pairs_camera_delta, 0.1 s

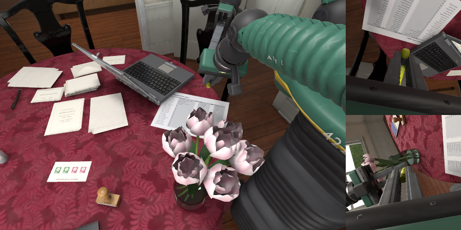R 126 -206 627, -36 91 -22, 10 27 96, 11. L 112 -107 597, -9 16 98, -98 -16 -6, 11. Camera 590, -2 -66 -75

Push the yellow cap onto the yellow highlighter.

R: position x=+0 y=+3 z=-1 grip=-10 | L: position x=+0 y=+0 z=+0 grip=-5
